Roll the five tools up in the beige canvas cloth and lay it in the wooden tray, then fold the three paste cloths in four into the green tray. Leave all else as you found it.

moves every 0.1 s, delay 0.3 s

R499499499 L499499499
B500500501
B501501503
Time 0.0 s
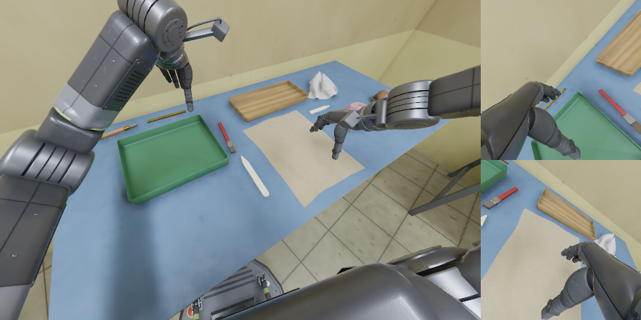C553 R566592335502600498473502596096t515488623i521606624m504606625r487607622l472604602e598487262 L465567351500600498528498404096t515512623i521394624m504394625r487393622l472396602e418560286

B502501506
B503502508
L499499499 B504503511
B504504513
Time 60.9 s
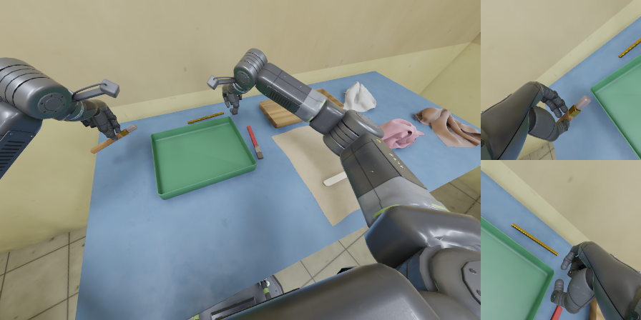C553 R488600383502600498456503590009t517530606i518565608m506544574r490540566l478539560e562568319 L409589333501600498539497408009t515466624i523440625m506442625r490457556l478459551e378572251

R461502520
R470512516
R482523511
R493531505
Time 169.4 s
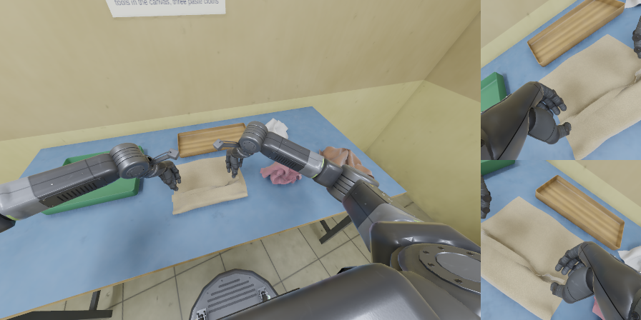C548 R491630348491595471463524590022t515528625i521565626m504566625r488565622l472568609e577597308 L441631331524595481517477404022t515472624i521435625m504435625r487434621l473432609e377566261

R501497493503501503500 L503498494504498500500
L501499497502499500500
hold
hold
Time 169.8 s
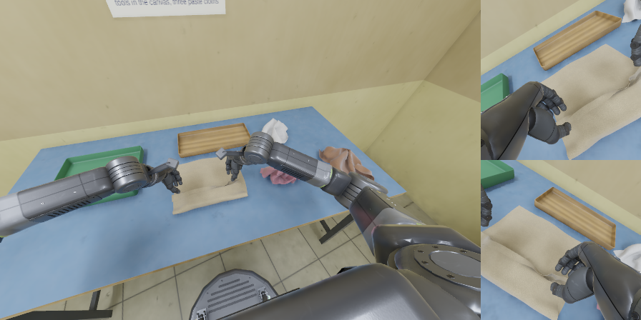C548 R490629344483597480465513593022t515528625i521565626m504566625r488565622l472568609e582599304 L443629328526596493520487403022t515472624i521435625m504435625r487434621l473432609e375568256

hold
L501499498
R501499497 L501499497e499497500 B501500500
R502499494 L502499494e499497499 B504500500
R503499491 L502499492 B508500500
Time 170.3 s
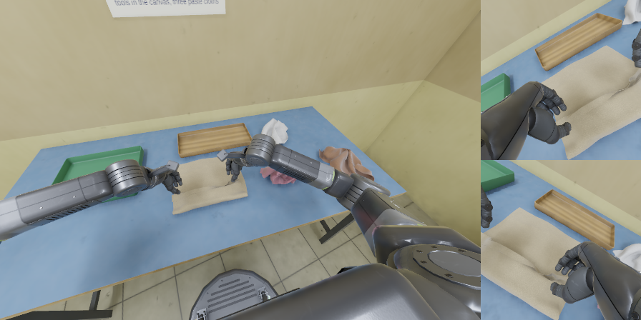C548 R491629343482597482465511593022t515528625i521565626m504566625r488565622l472568609e583600304 L443629327526596495521489403022t515472624i521435625m504435625r487434621l473432609e374568256

R503499490 L503499490 B511500500
R503500488 L504500488 B513501499
R504500487 L505499486 B514501499
R505500485 L505499484 B515501499
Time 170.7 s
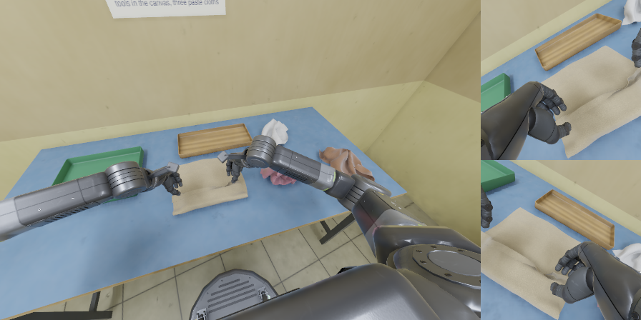C548 R491629341482597482465511593022t515528625i521565626m504566625r488565622l472568609e583600304 L444629325526596495521489403022t515472624i521435625m504435625r487434621l473432609e373568256

R505499484 L504499484 B515500500
R505499485 L505499485 B514501500
R504499486 L505499486 B513501500
R504499488 L504499488 B511501499
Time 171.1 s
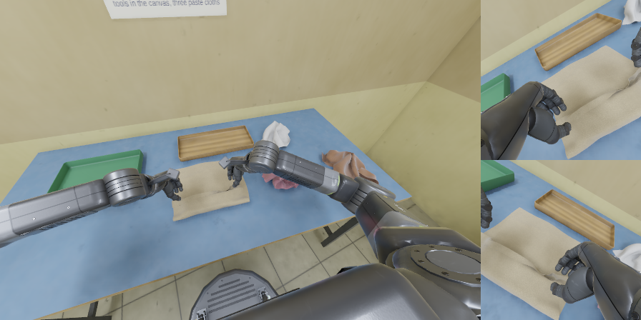C548 R493629336482597482465511593022t515528625i521565626m504566625r488565622l472568609e586601301 L445630320526596495521489403022t515472624i521435625m504435625r487434621l473432609e373568253

R502499491 L502499491 B509500499
R502499493 L502499493 B506500499
hold
L501499498
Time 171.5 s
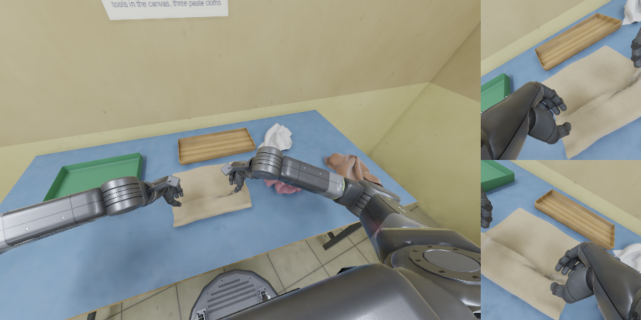C548 R494629331482597482465511593022t515528625i521565626m504566625r488565622l472568609e588601299 L447630315526596495521489403022t515472624i521435625m504435625r487434621l473432609e372569251

hold
hold
hold
R498501496502499501500t500498500i500502500m500502500r500503500l500502500 L504501498502501500500t500503500i500496500m500496500r500496500l500497500
